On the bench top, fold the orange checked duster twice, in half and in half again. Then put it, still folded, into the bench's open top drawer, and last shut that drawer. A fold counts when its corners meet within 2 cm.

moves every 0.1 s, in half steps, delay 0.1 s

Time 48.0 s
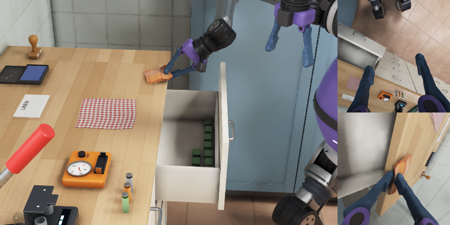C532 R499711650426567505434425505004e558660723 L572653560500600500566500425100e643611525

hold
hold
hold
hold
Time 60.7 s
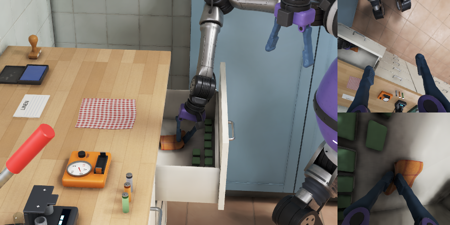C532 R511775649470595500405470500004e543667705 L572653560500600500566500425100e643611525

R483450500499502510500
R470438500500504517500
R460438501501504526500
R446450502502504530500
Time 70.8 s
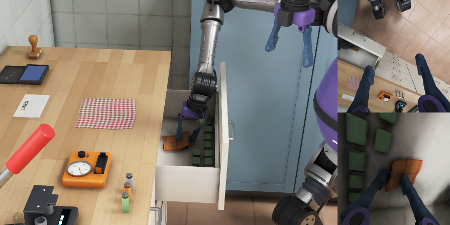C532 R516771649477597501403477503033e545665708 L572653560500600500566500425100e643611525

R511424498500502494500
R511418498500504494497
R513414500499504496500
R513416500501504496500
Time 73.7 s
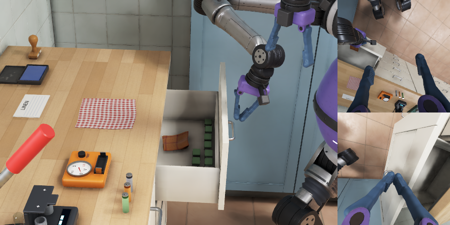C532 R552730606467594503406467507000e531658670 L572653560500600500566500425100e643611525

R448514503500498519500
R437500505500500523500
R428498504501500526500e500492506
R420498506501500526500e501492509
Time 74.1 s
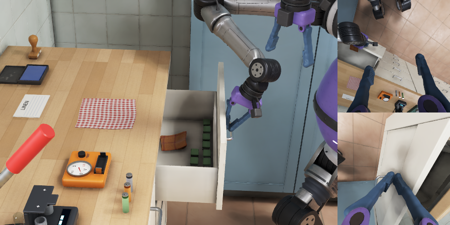C532 R540734606453588503412453506000e531658671 L572653560500600500566500425100e643611525

R415498506501500528500e502496507
R415498506503500529500
R418498505503500529500
R420498506501500528500
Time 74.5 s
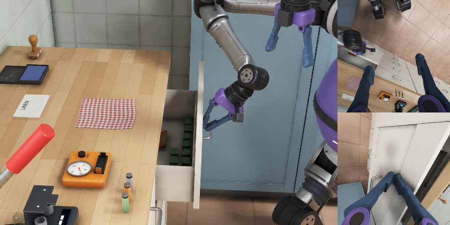C532 R522734607436576504424435505000e531658673 L572653560500600500566500425100e643611525

R420498506501500526500
R421498506502502524500
R428498506503500522500
R441500505501500515500
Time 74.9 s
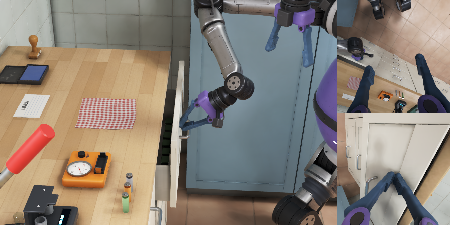C532 R505734609422562505438422504000e531660673 L572653560500600500566500425100e643611525

R454500503501500509500
R465500503501500504500
R471500503e500494500
R482500502
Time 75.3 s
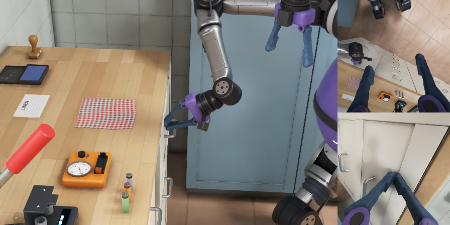C532 R495734609418557506443418504000e531659673 L572653560500600500566500425100e643611525

hold
hold
R527486497500500500520
R557468495500500500540
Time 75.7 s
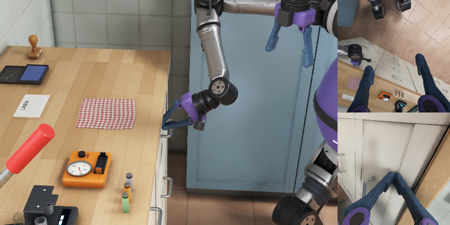C532 R495733609418557506443418504000e531659673 L572653560500600500566500425100e643611525

R570462495
R569464497501500498540
R570464495501500498526
R563466495
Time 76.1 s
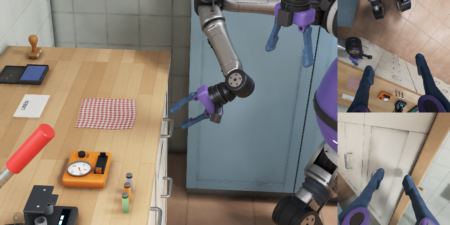C532 R509725608418557505443418504054e531657672 L572653560500600500566500425100e643611525

R539480497
hold
hold
R500500500
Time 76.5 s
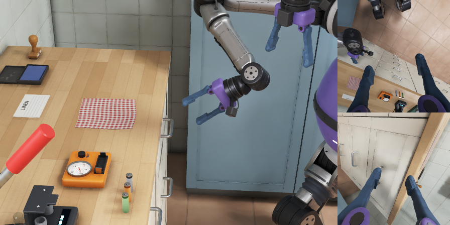C532 R516721608418558505443418504060e531656671 L572653560500600500566500425100e643611525

hold
hold
hold
hold
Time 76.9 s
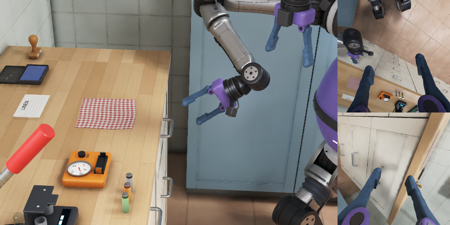C532 R516721608418558505443418504060e531656671 L572653560500600500566500425100e643611525

hold
hold
hold
hold
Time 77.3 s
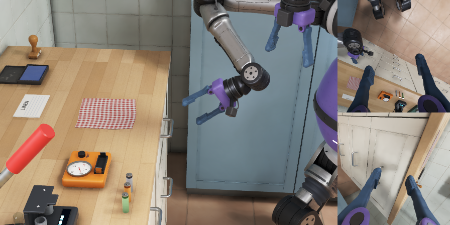C532 R516721608418558505443418504060e531656671 L572653560500600500566500425100e643611525

done
